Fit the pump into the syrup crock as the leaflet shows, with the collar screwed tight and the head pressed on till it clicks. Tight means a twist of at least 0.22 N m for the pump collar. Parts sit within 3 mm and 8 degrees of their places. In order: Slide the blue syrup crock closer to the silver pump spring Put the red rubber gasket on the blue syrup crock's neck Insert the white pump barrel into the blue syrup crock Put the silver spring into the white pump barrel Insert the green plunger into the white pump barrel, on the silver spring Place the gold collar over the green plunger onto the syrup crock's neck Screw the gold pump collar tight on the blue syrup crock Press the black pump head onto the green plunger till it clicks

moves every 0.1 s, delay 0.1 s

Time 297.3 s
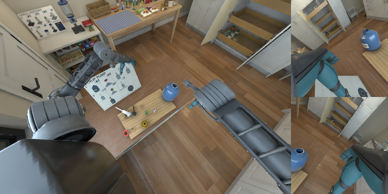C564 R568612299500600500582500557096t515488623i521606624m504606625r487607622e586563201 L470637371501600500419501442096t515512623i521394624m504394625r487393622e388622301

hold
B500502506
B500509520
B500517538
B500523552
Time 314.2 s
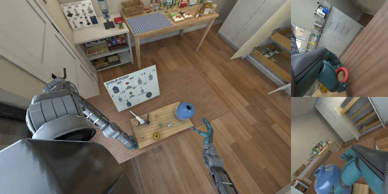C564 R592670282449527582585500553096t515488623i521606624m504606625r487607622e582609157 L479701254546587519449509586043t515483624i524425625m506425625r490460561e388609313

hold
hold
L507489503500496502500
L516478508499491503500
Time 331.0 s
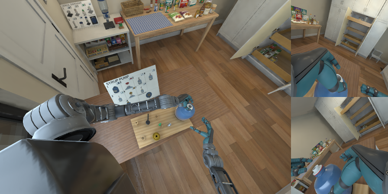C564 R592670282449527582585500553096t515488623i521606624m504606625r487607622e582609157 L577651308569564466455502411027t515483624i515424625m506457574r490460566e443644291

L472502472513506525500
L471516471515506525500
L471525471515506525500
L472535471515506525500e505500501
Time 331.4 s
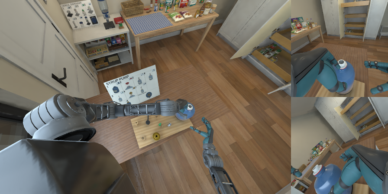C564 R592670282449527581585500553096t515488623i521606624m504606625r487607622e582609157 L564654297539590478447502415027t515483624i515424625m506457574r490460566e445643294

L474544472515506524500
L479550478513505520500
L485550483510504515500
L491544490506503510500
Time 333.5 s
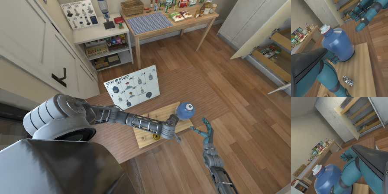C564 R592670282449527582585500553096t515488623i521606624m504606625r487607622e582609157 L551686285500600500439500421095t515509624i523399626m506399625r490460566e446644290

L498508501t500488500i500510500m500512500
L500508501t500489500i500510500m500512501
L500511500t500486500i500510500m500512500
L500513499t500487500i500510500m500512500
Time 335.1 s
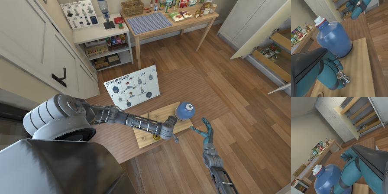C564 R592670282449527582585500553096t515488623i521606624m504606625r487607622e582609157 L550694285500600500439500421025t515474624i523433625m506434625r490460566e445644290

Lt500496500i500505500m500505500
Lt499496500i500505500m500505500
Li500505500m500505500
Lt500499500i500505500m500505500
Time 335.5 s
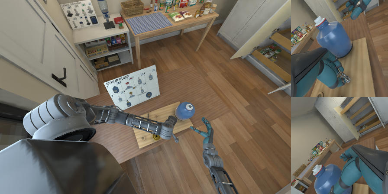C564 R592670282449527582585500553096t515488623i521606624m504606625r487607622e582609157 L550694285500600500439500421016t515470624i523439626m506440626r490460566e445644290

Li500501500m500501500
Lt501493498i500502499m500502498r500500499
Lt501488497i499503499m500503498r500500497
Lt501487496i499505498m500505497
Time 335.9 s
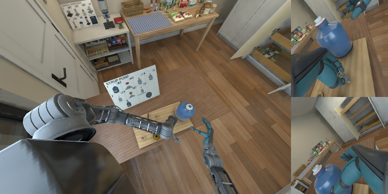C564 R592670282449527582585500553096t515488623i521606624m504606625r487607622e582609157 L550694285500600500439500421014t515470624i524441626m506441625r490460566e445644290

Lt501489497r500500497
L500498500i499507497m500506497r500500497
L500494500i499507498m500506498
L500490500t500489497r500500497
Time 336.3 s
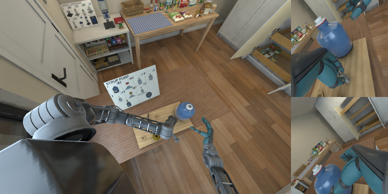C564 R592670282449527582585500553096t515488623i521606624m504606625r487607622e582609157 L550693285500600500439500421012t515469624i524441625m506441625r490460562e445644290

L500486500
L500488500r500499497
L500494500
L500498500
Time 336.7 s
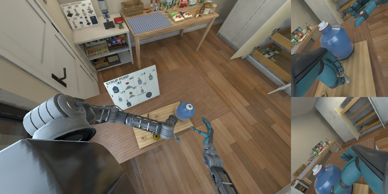C564 R592670282449527582585500553096t515488623i521606624m504606625r487607622e582609157 L550689285500600500439500421012t515469624i524441626m506441625r490459558e445644290

Lt501489497r500499498
hold
L502493501500501500500
L504480503500503500500
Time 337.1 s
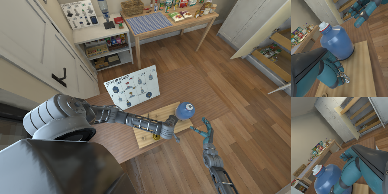C564 R592670282449527582585500553096t515488623i521606624m504606625r487607622e582609157 L550688285500600500438500421012t515469624i524441626m506441625r490458556e445644290

L510467508500506500500e509494514
L517457514500508500500e516491519
L523453519500510500500
L526452521500512500500
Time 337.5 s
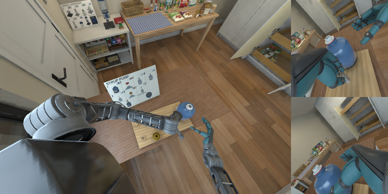C564 R592670282449527582585500553096t515488623i521606624m504606625r487607622e582609157 L555673289500600500431501427012t515469624i524441626m506441625r490458556e449642295

L528453523500513500500
L530454524500513500500
L531457526499513500500
L533459527499514500500
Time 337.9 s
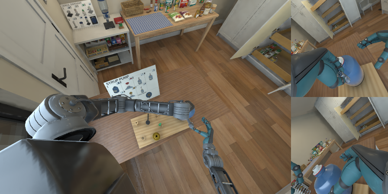C564 R592670282449527582585500553096t515488623i521606624m504606625r487607622e582609157 L566656298500600501420501440012t515469624i524441626m506442625r490458556e460636303

L532469526500515500500
L529486523500514500500
L519502516500511499500
L508508507500505499500
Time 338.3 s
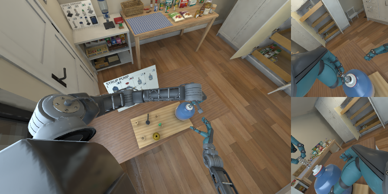C564 R592670282449527582585500553096t515488623i521606624m504606625r487607622e581609157 L580643310500600500408500460012t515469624i524441626m506442625r490458556e472627310

L501508502
hold
hold
hold
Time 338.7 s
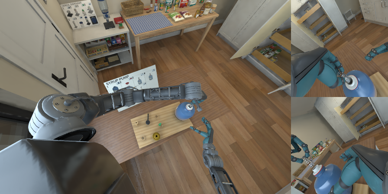C564 R592670282449527582585500553096t515488623i521606624m504606625r487607622e582609157 L581645311500600500407500462012t515469624i524441626m506442625r490458556e472627310

L500504499
L499507499500500499500
L499508499
L499507500
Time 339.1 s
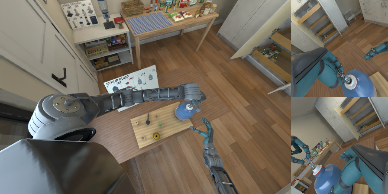C564 R592670282449527582585500553096t515488623i521606624m504606625r487607622e582609157 L581647311501600500407501462012t515469624i524441626m506442625r490458556e471627310

L501509500e498500502
L500513500
L499515500
L500516500
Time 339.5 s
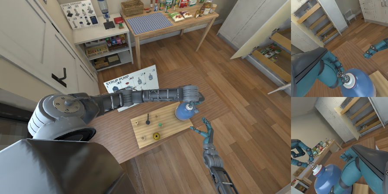C564 R592670282449527582585500553096t515488623i521606624m504606625r487607622e582609157 L581651311501600500407501462012t515469624i524441626m506442625r490458556e470628310

L500516500
L500513500
L500507500t502489498r500499500
hold
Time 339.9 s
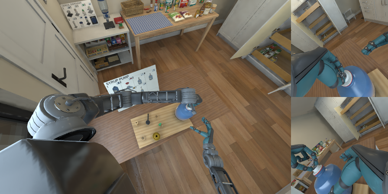C564 R592670282449527582585500553096t515488623i521606624m504606625r487607622e582609157 L581658311501600500407501462012t515469624i524441626m506442625r490458556e468629309

hold
hold
Lt501491497i499505498m500503499
Lt500497499i500502499m500501499
Lt500501500i500499500m500499500
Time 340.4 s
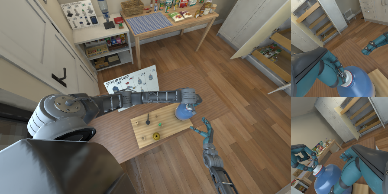C564 R592670282449527582585500553096t515488623i521606624m504606625r487607622e582609157 L581658311501600500407501462012t516469625i524441625m506442625r490457556e468629309

Lt500503500i500497500m500497500
Lt500505500i500495500m500495500
Lt500513500i500485500m500484501r500502504
L500501500t500509500i500487500m500481501r500503506
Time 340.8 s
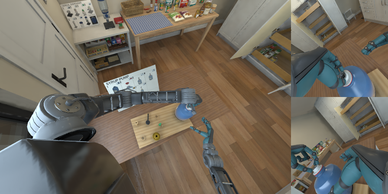C564 R592670282449527582585500553096t515488623i521606624m504606625r487607622e582609157 L581658311501600500407501462021t516474625i524437625m506439624r490457556e468629309

Lt499505500m500484501r500503507
Li500498500m500496500r500501506
Lm500502500
L499498499m500504500
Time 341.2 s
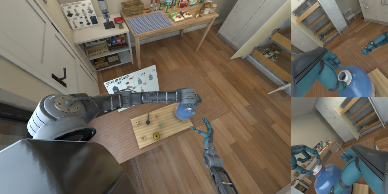C564 R592670282449527582585500553096t515488623i521606624m504606625r487607622e582609157 L581658311501600500407501462042t515481625i524426625m506423625r490460564e468630309

L493488496
L484481492t500499500
L468492485m500501500
L453509477500500501500t500497500i500501500
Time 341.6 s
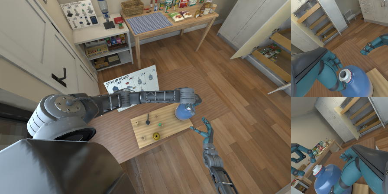C564 R592670282449527581585500553096t515488623i521606624m504606625r487607622e582609157 L576653308502600500407502462040t515481625i524426626m506426625r490460565e466630310

L446522473t500499500m500501500r500500501
L447527473t500498500
L449531474i500501500m500501500
L450534475i500501500m500501500
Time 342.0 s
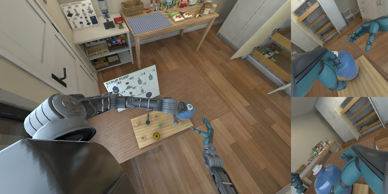C564 R592670282449528581585500553096t515488623i521606624m504606625r487607622e582609157 L557661298501600500408501462037t515479625i524427626m506427625r490460566e447636308

L454536477e453500495
L459535480e459497495
L469531485
L480526489499501501500
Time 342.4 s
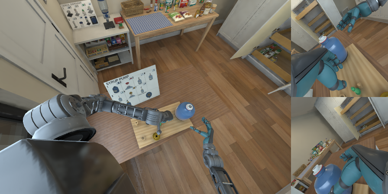C564 R592670282449527581585500553096t515488623i521606624m504606625r487607622e582609157 L535677288501600500408501462035t515478625i524428625m506428625r490460566e426637305

L491515494
L497505498
hold
L500500501
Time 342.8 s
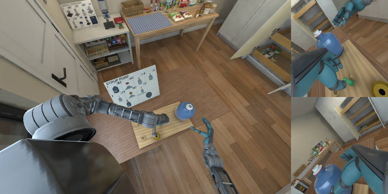C564 R592670282449527582585500553096t515488623i521606624m504606625r487607622e582609157 L532683285500600500407500463035t515478625i524428625m506428625r490460566e420636303

hold
hold
L500510502
L499520503
L499523502
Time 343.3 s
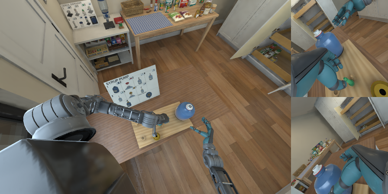C564 R592670282449527582585500553096t515488623i521606624m504606625r487607622e582609157 L532684286500600500407500463035t515478625i524428625m506428625r490460566e420636303

L499520501t500498499i500501500
L500515500t500493499i500503500m500502500r500500499
L500510500t500499500i500501500m501500500
L500505500t500496499i500502499m500502499
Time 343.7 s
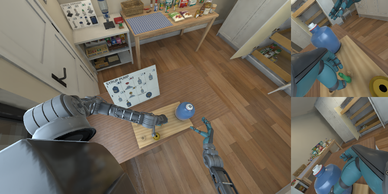C564 R592670282449527582585500553096t515488623i521606624m504606625r487607622e582609157 L531693287500600500407500463032t515476624i524429625m506428625r490460566e420637302

Lt500502500i500501500m500501500
Lr500500501
Lt500498501i500504501m500504501
Li500505500m500505500
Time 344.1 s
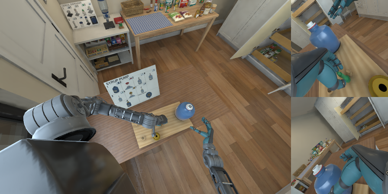C564 R592670282449527582585500553096t515488623i521606624m504606625r487607622e582609157 L531694287500600500407500463030t515475624i524431625m506430625r490460566e420637301

Lt500496500i500506500m500505500
Lt500495500i500506500m500506500
Lt500495500i500506500m500505500
Li500506500m500505500
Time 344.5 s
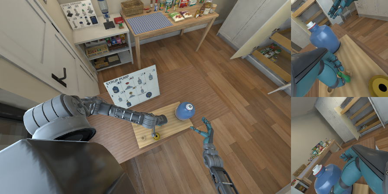C564 R592670282449527582585500553096t515488623i521606624m504606625r487607622e582609157 L531694287500600500407500463017t515470625i524438626m506437626r490460566e420637301

Lt500495500i500506500m500505500
Lt500495500i500506500m500505500
Lt500495500i500507500m500506500
Lt500500499i499502499m500506499
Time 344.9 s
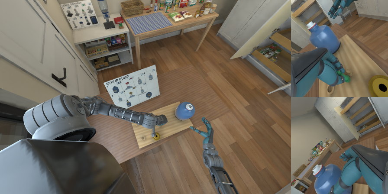C564 R592670282449527582585500553096t515488623i521606624m504606625r487607622e582609157 L531694287500600500407500463007t515465625i524444626m506443626r490460566e420637301

Lm500506500
L500497500t501491498i499506498m500501499r500500499
L500492500t501484496i499508498m500501498r500500497
L501487500m499501498
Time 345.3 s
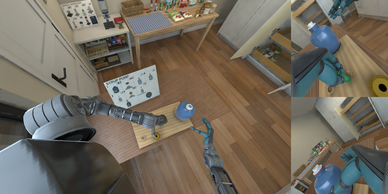C564 R592670282449527582585500553096t515488623i521606624m504606625r487607622e582609157 L531694287500600500407500463005t515467625i524445626m507447626r490460566e420637301

L501486500t501488496i498509497m499504498r500500497
L500491500m499506498r500500497
Lt503490497i497508497m500506497r500500497
Lr500500497
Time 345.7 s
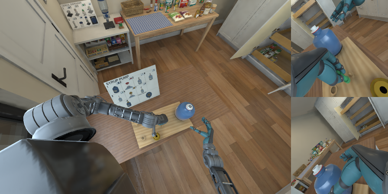C564 R592670282449527582585500553096t515488623i521606624m504606625r487607622e582609157 L531689287500600500407500463002t514463624i525447626m506445625r490460562e420636302

L500500500
L501497501t503489497r500499497
L504487502500501500500
L510475505500503500500
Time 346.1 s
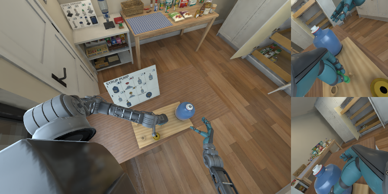C564 R592670282449527582585500553096t515488623i521606624m504606625r487607622e582609157 L532688287500600500407500463002t514463625i525447626m506446625r490459558e420636302

L519465509500506500500m500504498r500499498
L527459513500509500500e528493521
L533457516500510500500e535491523
L536458518500510500500r500499499
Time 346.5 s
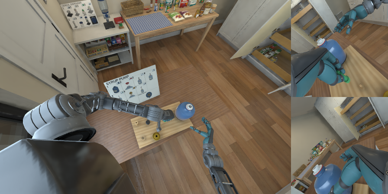C564 R592670282449527582585500553096t515488623i521606624m504606625r487607622e582609157 L541672291500600500404500473002t514463625i525447626m506446625r490458556e427635308

L538460518500511500500
L540462519500511500500
L541463520500511500500
L542464520499511500500
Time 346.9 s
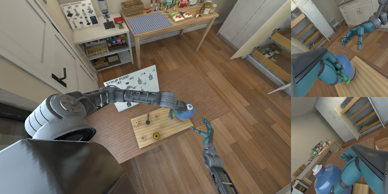C564 R592670282449527582585500553096t515488623i521606624m504606625r487607622e582609157 L557655299500600500401500488002t514463625i525447626m506445625r490457555e444630316

L543467521500512500500
L544472521500512500500t502487496i498508497m500505498
L539487519500512499500t503486495i497509497m500506497
L531501515500510499500t503485495i497510497m500507497
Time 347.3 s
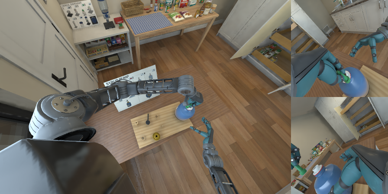C564 R592670282449527582585500553096t515488623i521606624m504606625r487607622e582609157 L575642308499600500400499506002t514463625i525447626m506445625r490457555e464622320

L516509508500506500500
L506509502i497511496
L500507501t502487496i497510496m499506497
Lt502489497i497508497m499505498
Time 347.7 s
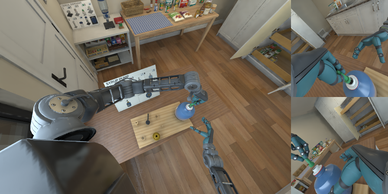C564 R592670282449527582585500553096t515488623i521606624m504606625r487607622e582609157 L582645311499600500401500514002t515463624i525447627m507445625r490457555e471619320

hold
hold
L497502500498500495500
L495504500496500490500
